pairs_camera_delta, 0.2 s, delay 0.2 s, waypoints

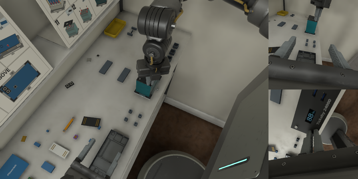R 63 -31 741, -3 50 87, 98 -13 11, 5. L -92 188 586, 45 -68 58, 89 40 -22, 84. Base. Camera 1585, 2 -51 -86

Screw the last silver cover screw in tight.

R: position x=+0 y=+0 z=+0 rotation rx=-1.0 ry=+18.8 rz=+32.9 grip=-5 | L: position x=+0 y=+0 z=+0 | base forward=+0 left=+0 turn_left=+0.1
